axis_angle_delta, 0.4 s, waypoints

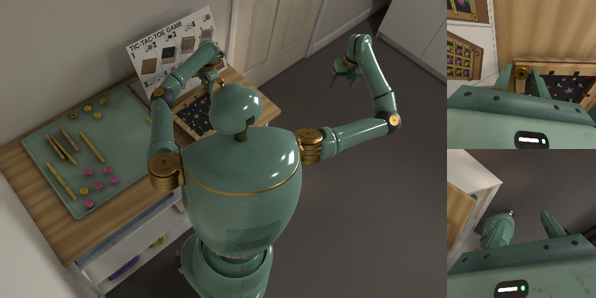R 405 -510 203, 0 0 -100, -17 -99 0, 75. L 619 -5 57, -1 1 -100, -94 -34 0, 40. Base. Camera -499 257 1386, 50 -17 -85, -23 -97 5

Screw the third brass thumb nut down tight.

right position: 0.0 0.0 0.0
left position: 0.0 0.1 -0.1; rotation: 0.01 0.09 -1.00 0.3; gripper: 3.6
base: 0.0 0.0 0.0
